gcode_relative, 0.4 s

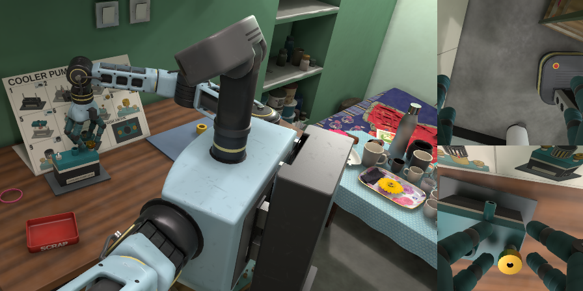R 585 -202 119, 0 0 -100, -21 -98 0, 32, tips 18 -25 131, 19 23 131, -19 25 131, -19 -25 131. L 337 472 221, 0 0 -100, 0 -100 0, 112, tips 19 66 131, 19 -66 131, -19 -66 131, -19 66 131. Base. Camera -160 576 811, 32 -78 -55, -89 -44 11

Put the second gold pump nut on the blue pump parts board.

T1 G91 G1 X-0.6 Y-3.2 Z-0.5 A-0.1 B0.0 C-6.8 S36.1
